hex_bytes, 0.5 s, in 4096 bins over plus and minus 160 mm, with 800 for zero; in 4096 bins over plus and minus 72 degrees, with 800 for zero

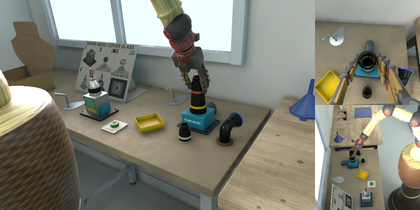R 121 342 875, 26 85 46, 87 0 -49, 51. Base. Camera 515, -4 43 90, 100 8 0

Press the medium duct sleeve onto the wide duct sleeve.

7FA7F77ED7FE7F88066A9800800800
